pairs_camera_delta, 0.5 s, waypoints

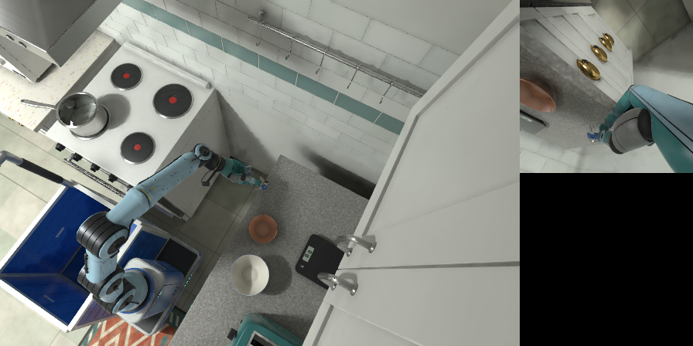R -12 41 1251, 95 29 -12, 7 20 98, 0, tips 18 48 148, 20 61 149, 8 54 74, -12 51 67, -26 50 60. Camera 2174, 0 -31 -95

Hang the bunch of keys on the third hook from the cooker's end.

position x=+38 y=-67 z=-181 rotation rx=+15.9 ry=+7.0 rz=-29.3 thumb thumb_x=+4 thumb_y=+25 thumb_z=-11 index index_x=+5 index_y=-25 index_z=-12 middle middle_x=+0 middle_y=-1 middle_z=+0 ring ring_x=+0 ring_y=+0 ring_z=+0 little little_x=+0 little_y=+0 little_z=+0
